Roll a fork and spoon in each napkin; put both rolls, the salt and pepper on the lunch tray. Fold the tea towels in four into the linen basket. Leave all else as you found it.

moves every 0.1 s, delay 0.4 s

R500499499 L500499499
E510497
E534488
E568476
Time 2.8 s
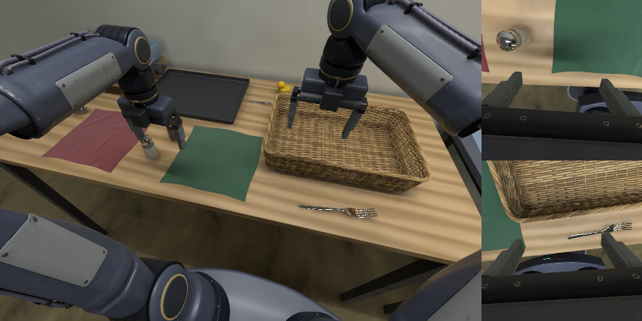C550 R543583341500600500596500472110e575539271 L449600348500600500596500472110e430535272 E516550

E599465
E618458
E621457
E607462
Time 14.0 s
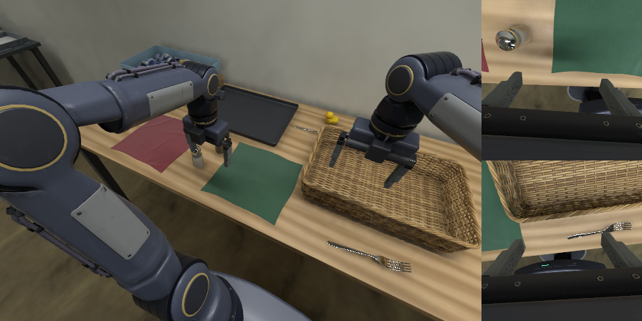C548 R568599327500600500587500450110e585541250 L478615356500600500587500450110e443536289 E530548

Re502482503 Le503481508
Re502482504 Le503481509
Re502481504 Le504480510
R500499499e502481505 Le504480511
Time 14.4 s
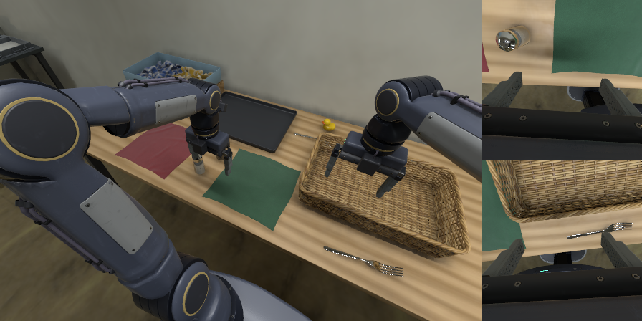C548 R568608327500600500587500450110e586541251 L478625356500600500587500450110e444536292 E530548

Re503482505 L500499499e504481511
Re503483505 Le504482511
Re502483506 Le504483511
Re501486505 Le504485510
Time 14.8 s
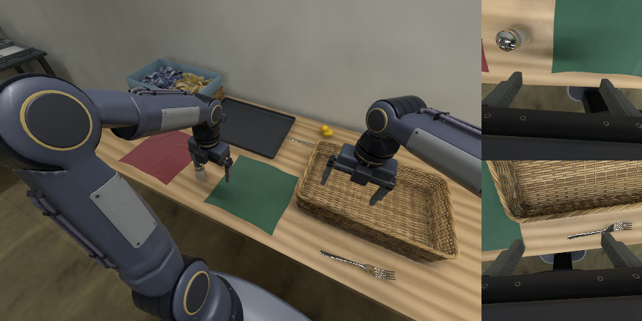C548 R568618327500600500587500450110e587541253 L478635356500600500587500450110e446535297 E530548

Re501489504 Le503488508
Re501491503 L500498499e502491506
R500498499e501493503 Le502492505
Re501495502
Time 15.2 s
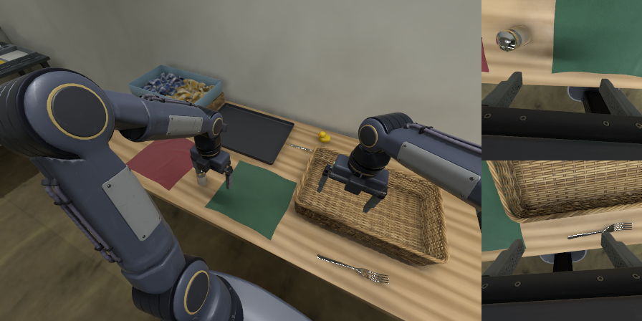C548 R568626327500600500587500450110e588544255 L478642356500600500587500450110e447537300 E530548

hold
hold
hold
hold
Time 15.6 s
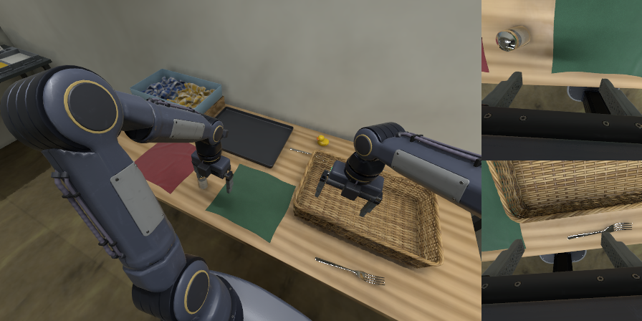C548 R568631327500600500587500450110e588544256 L478648356500600500587500450110e448538304 E530548

hold
Le494501503
Le489503504
Le489504504
Le489505503
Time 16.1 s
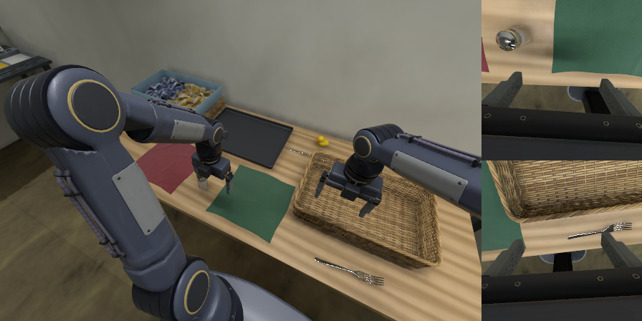C548 R568631327500600500587500450110e588545256 L478648356500600500587500450110e448538304 E530548

Le489505503
Le489505504
Le488506504
Le487507504
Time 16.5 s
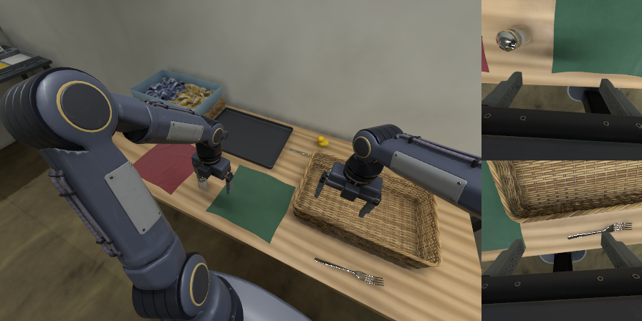C548 R568632327500600500587500450110e588545257 L478648356500600500587500450110e444540305 E530548

Le486508505
Le484509506
Le484510506
Le482512507
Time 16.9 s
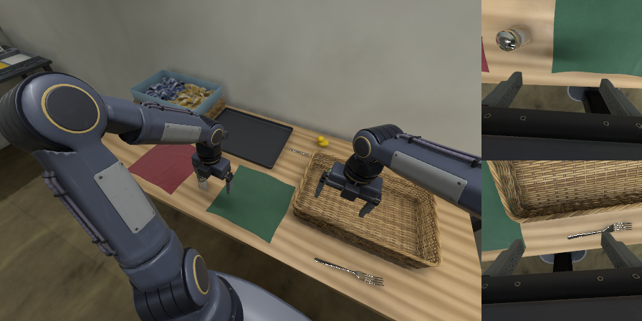C548 R568632327500600500587500450110e588545257 L478648356500600500586500450110e438542306 E530548

Le480515508
Le478518509
Le477521510
Le476524511
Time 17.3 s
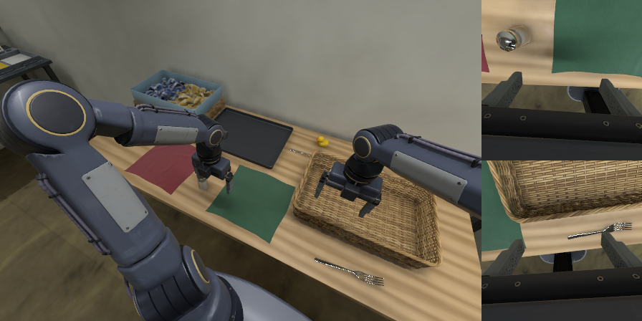C548 R568632327500600500587500450110e588545257 L478648356500600500586500450110e432547309 E530548

Le475528513
Le475532514
Le476537516
Le478539516
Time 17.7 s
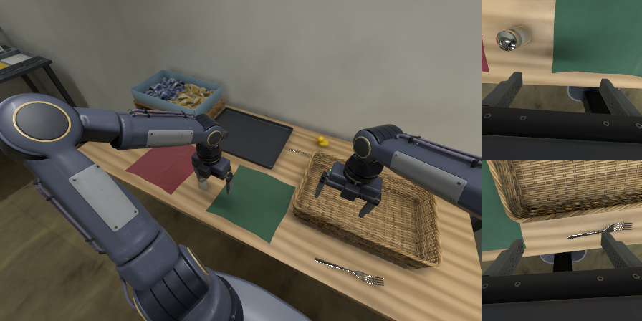C548 R568632327500600500587500450110e588545257 L478648356500600500587500450110e422555313 E530548

Le480543517
Le484545517
Le489542516
hold
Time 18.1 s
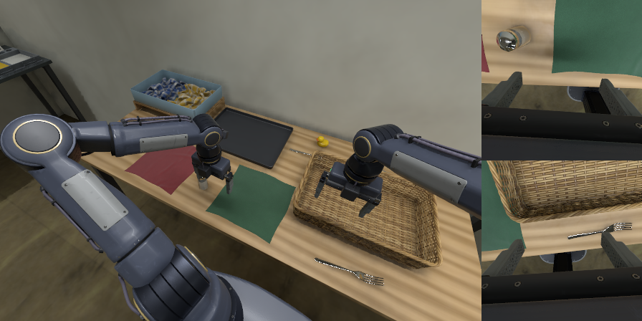C548 R568632327500600500587500450110e588545257 L478648356500600500587500450110e414566317 E530548

hold
Le500502502
hold
hold
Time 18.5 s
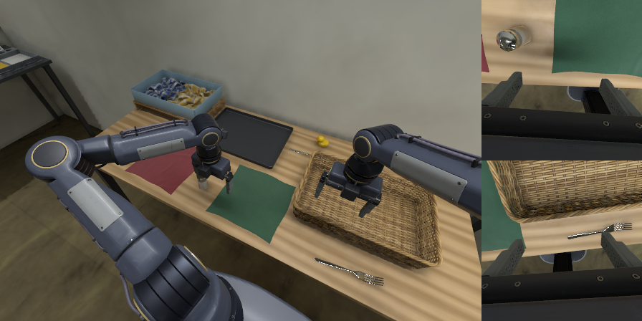C548 R568632327500600500587500450110e588545256 L478648356500600500587500450110e406584323 E530548

R502503494500493500495
R504506489500485500490
R504507487500483500500
R504507487500483500491
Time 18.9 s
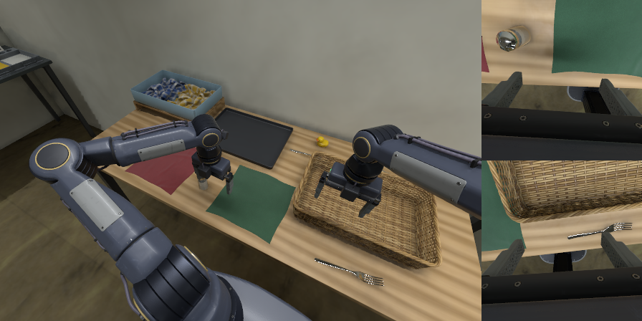C548 R568632327500600500587500450110e588545257 L478649356500600500587500450110e406587324 E530548

R504508487500483500500
R504508487500482500495
R504507488501482500500
R504507488501482500495
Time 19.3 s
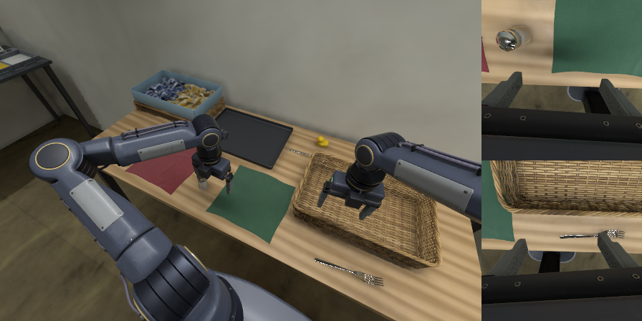C548 R569635323500600500596500472095e590545254 L478649356500600500587500450110e406587324 E530548

R504507487500483500500
R504507487500483500495
R504507488500483500500
R504507488500483500495
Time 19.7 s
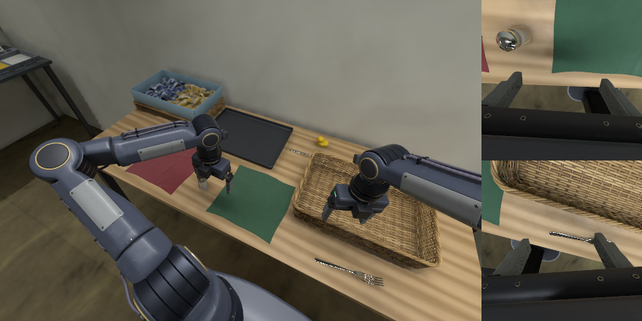C548 R571639318500600501600500498085e593545251 L478649356500600500587500450110e406587324 E530548

R504507487500482500500
R504507488500483500494
R503507488500483500500
R504508488500483500495
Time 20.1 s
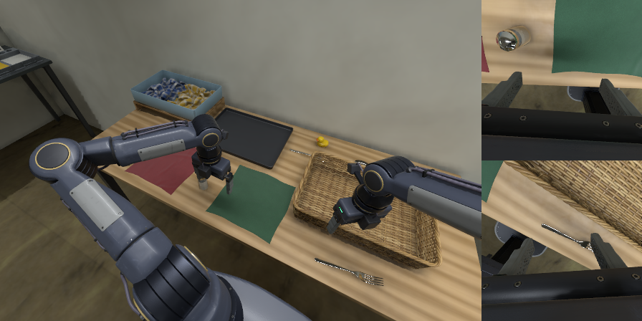C548 R572642314500600500598500520075e594545249 L478649356500600500587500450110e406587325 E530548

R504511488500482500500
R504515488500482500494e510507499
R503518488500483500500e510508501
R504518489500483500494
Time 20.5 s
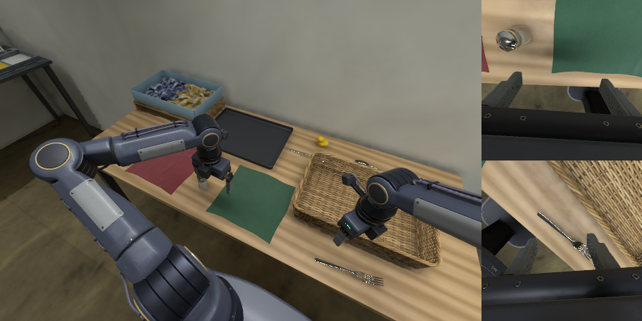C548 R574645308500600500588500548064e597545246 L478649356500600500587500450110e406587325 E530548

R503518489500482500500
R503518488500482500494
R504518488500482500500
R504518489500482500494
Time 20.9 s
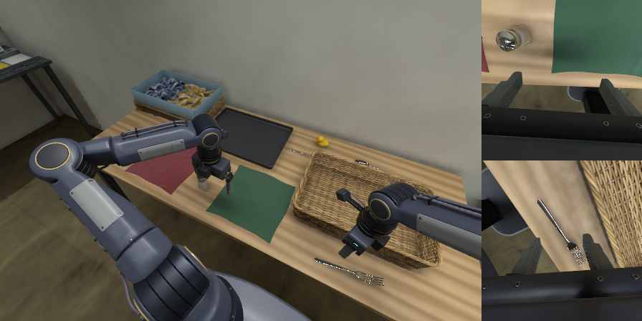C548 R575653304500600500572500570052e601547246 L478648356500600500587500450110e406586325 E530548

R504519488500482500500
R504517489500483500500
R502509493500490500500
hold
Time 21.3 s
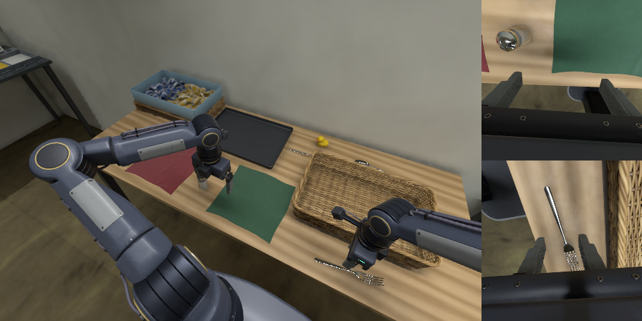C548 R577660300500600500553500585041e603549246 L478648356500600500587500450110e406586325 E530548

hold
R500499499
hold
hold
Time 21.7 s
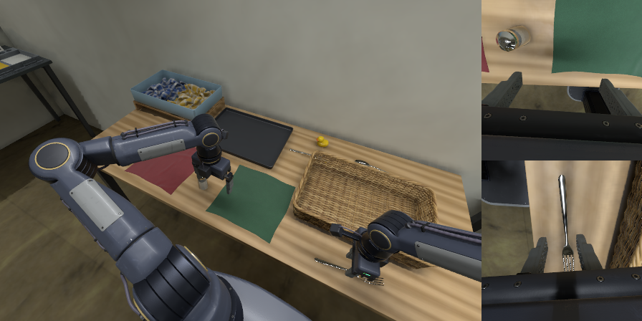C548 R578666296500600500536500593040e606552248 L478648356500600500587500450110e406586324 E530548

hold
R501499498
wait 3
R500500499 E492501
E468502
E435503
E402504
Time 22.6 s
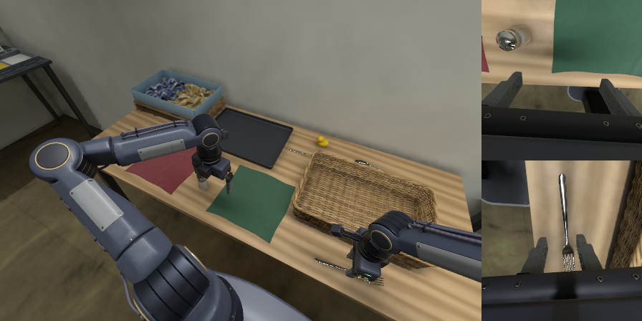C548 R578665296500600500536500593040e606552247 L478648356500600500587500450110e406586325 E530548

E380505
E375506
E388505
E417504
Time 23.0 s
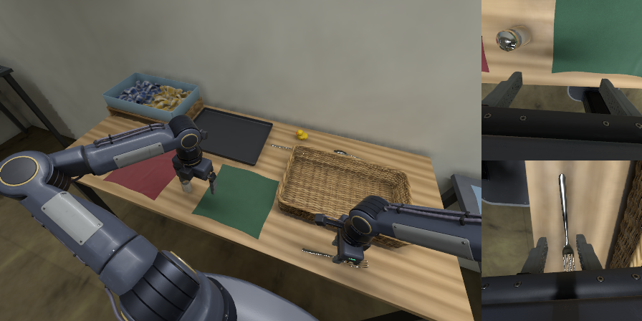C548 R567665308500600500521500598040e602552264 L458648351500600500593500464110e392586309 E521548

hold
hold
hold
hold
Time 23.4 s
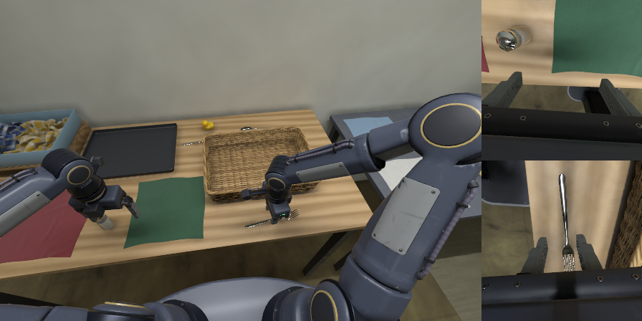C550 R516665332500600500467500594040e569551313 L401648312500600500598500518110e367586241 E489550

hold
hold
hold
R500509501500500500497
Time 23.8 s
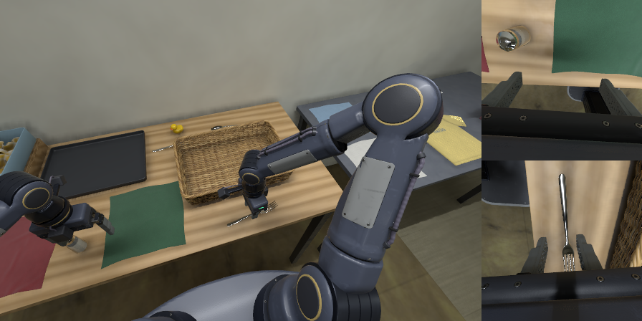C550 R508665333500600500460500592040e563551318 L395648304500600500597500526110e367586231 E485550

R499519502500500500495
R499523503500500500505
R499522503
R500519502500501501500
R501515500
R502508499
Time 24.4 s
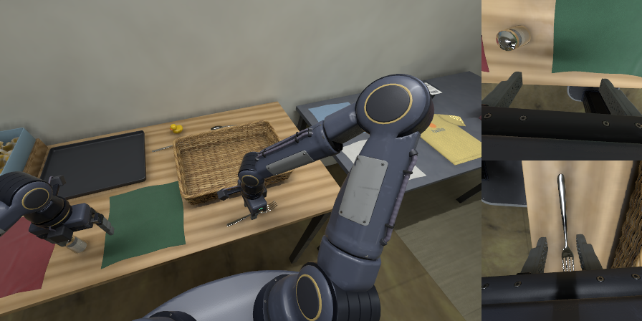C550 R508670333500600499460501591036e560555323 L395648304500600500597500526110e367586231 E485550

R501502499
hold
hold
hold
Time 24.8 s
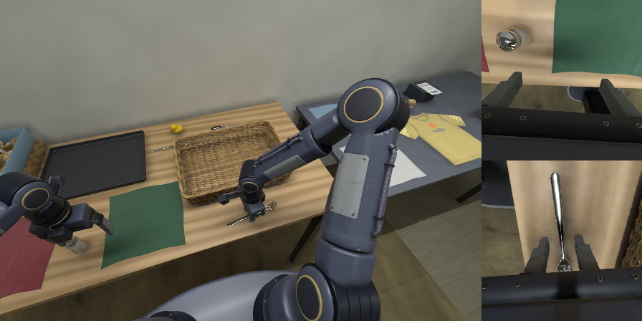C550 R508678334500600499460501592035e557559327 L395648304500600500597500526110e367586231 E485550

hold
R501501499
R501502499
hold
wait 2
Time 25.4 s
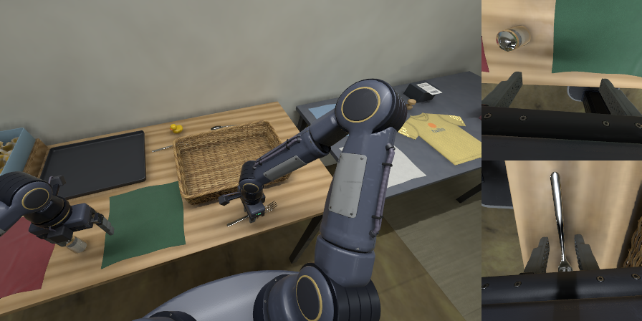C550 R508678334500600499460500592035e557559327 L395648304500600500597500526110e367586231 E485550

R501501499
R501503499
hold
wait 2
R501501499
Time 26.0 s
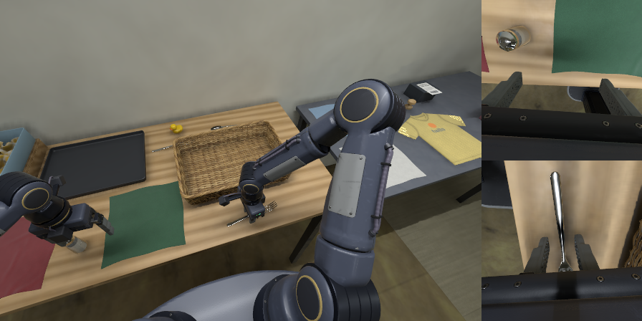C550 R508679334500600499460500592035e557559327 L395648304500600500597500526110e367586231 E485550

R501502499
hold
hold
R500500500500500500485
R500498500500500500465
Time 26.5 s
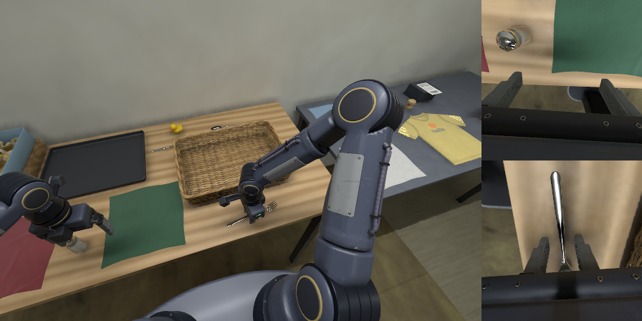C550 R508680334500600499460500592035e556560328 L395648304500600500597500526110e367586231 E485550

hold
hold
hold
hold
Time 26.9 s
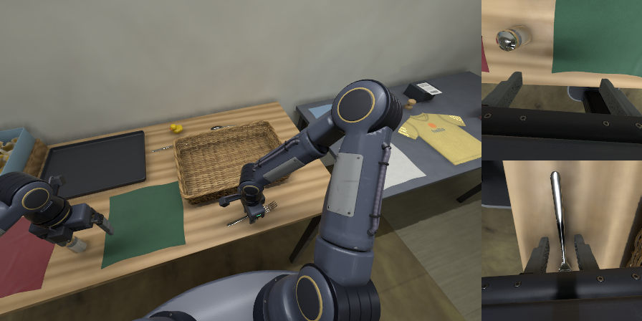C550 R508679334500600500460500592028e556559328 L395648304500600500597500526110e367586231 E485550

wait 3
R500490499 L497494504500507500490
R499481499 L493489510500515500480
R498477498 L492487512500518500500
R495478497 L491487513500518501474e498504512
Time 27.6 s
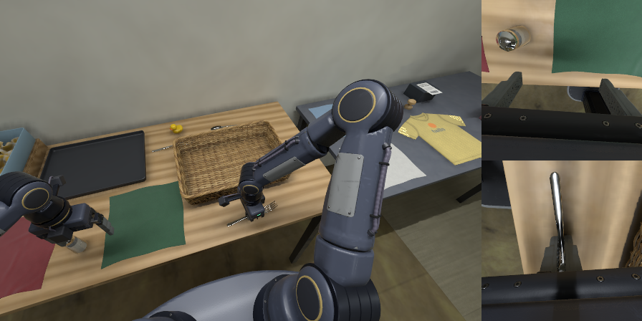C550 R508679334500600500460500592007e556559328 L395648304500600500597500526110e367586231 E485550

R482484495 L489489518500518501500e497507517
R467491492500501500500 L485491524500518500484e497508521
R459495491500502500500 L483493527500518500500e498507523
R459495490500502500500 L484493526500518500494e499506523
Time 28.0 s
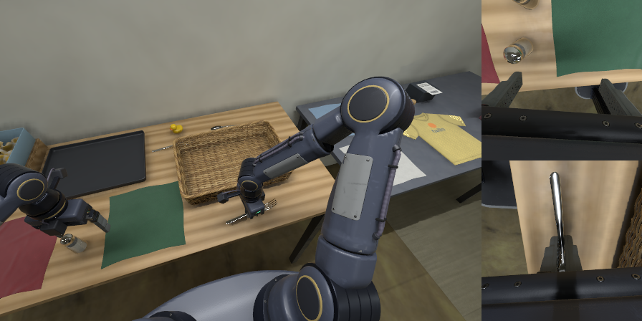C550 R507673334500600500460500592007e559556324 L393644307500600500600500508109e366586234 E485550

R459495490 L485492526501519500500e500506524
R460495490500501500500 L485492525501519501494e502500523
R461495490500502500500 L485492526501519501500e504498524
R460495491500502501500 L484491527500519501494e506495525
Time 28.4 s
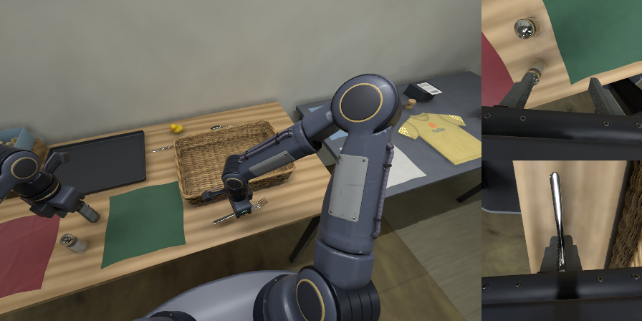C550 R493668331500600500462500593007e548555325 L386640318500600499598500478073e365589245 E485550

R461495491500502501500 L485492526500518500500
R461495491 L486492525501518500496e507496524
R461499492500501500500 L491495524501516501500
R461503492500502500500e467516502 L497497523501515501496
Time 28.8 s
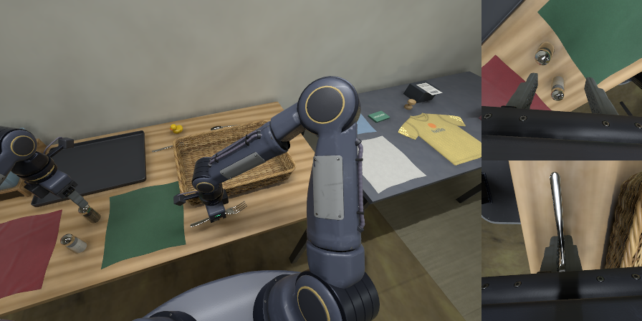C550 R475666327500600500464501593007e534558327 L379637330500600500587500451061e367589255 E485550

R460505493e466517501 L500499523500514501500
R460505494501501501500e466517499 L500499523500514501496
R461505493501502501500 L500499522500514500500
R461505493 L500499522501513500496
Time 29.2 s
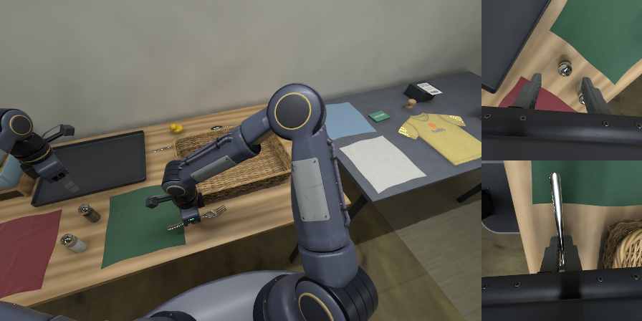C550 R458665324500600499466501594007e520563328 L373634341500600500572500431052e370589265 E485550

R460504493500502500500 L500499523501513500500
R460505494 L500499523500514501496
R460506494500502501500 L500499523500514501500
R463506494 L500499521501513500500
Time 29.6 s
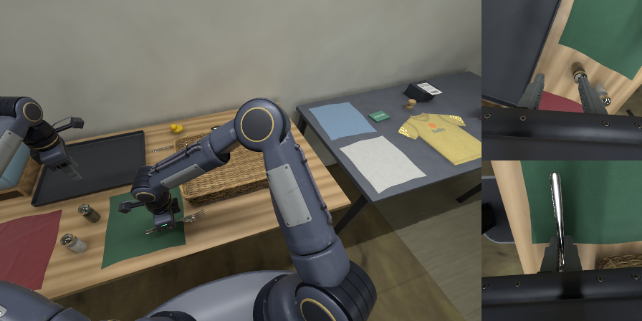C550 R440668321500600500469500595007e506570326 L373635351500600500556500417044e374591275 E485550

R474508495 L501498513501508500500
R487512497
R495514499
R496513499
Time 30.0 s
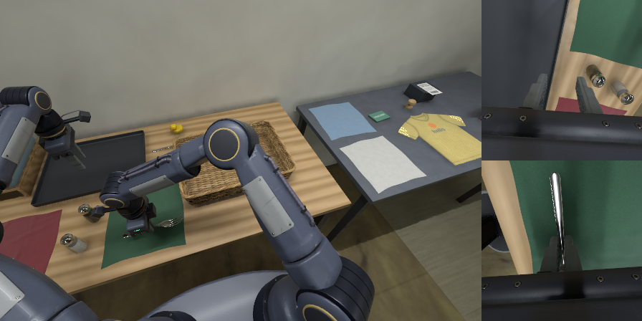C550 R425670319500600499471501596007e495577322 L372635360500600500540500409040e379591284 E485550

R498508499 L501499499
R500502499
hold
hold
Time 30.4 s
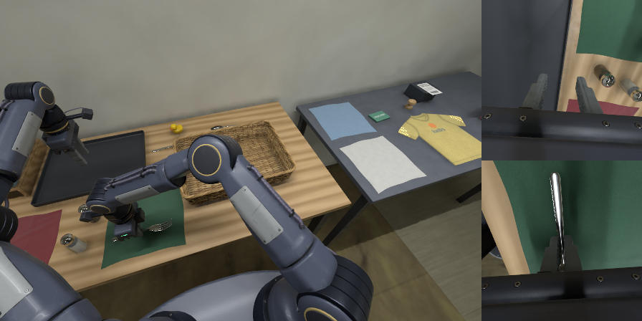C550 R417675317500600499471501596007e488583320 L372635363500600500534500406040e381592287 E485550

R501499499
hold
L502498498
hold
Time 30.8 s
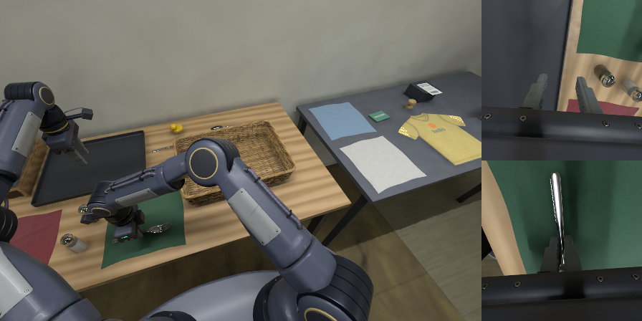C550 R416677317499600499471500596007e487584319 L372635363500600500534500406040e381592287 E485550

hold
L502499499
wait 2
E508500
E531501
E564503
E595505
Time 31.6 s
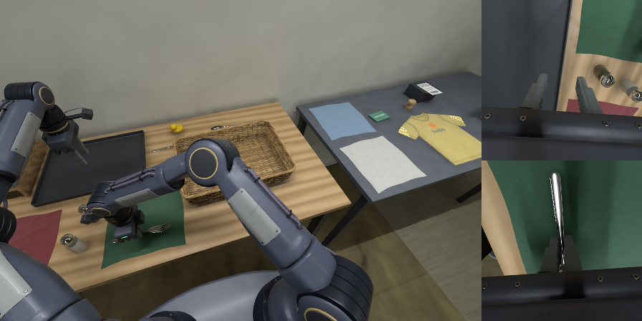C550 R416677317499600499471500596007e487584319 L372634363500600500534500406040e381592287 E485550

E614506
E616506
E597505
E564503
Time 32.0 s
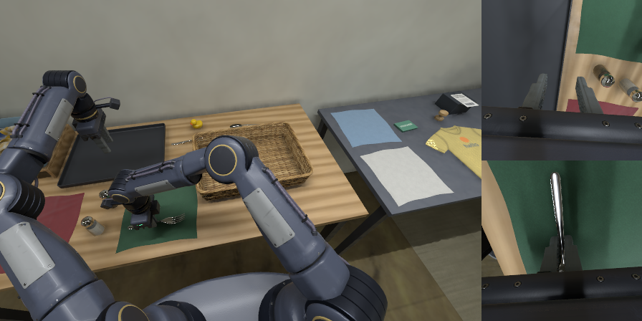C550 R430677329499600500487500599007e501584320 L394634381500600500519500402040e391591305 E494550

hold
hold
hold
hold
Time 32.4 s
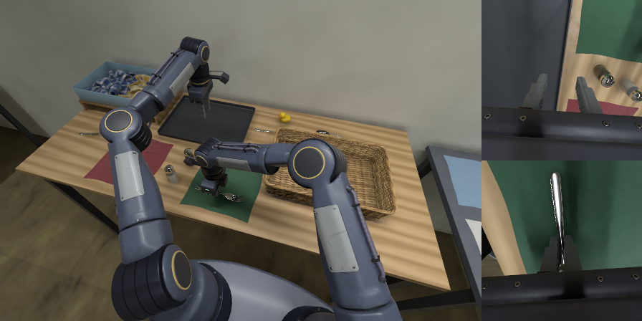C552 R482677350499600500533500595007e541584311 L473634413501600500473500404040e436591346 E521552

hold
hold
R500501499
R500503500500500500514
R500503500500500499504
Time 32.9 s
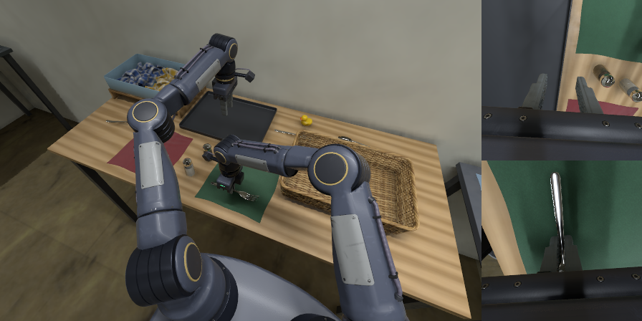C552 R491677351499600500539500592007e547584308 L487634414501600500466500406040e445591350 E525552

hold
hold
hold
hold
hold
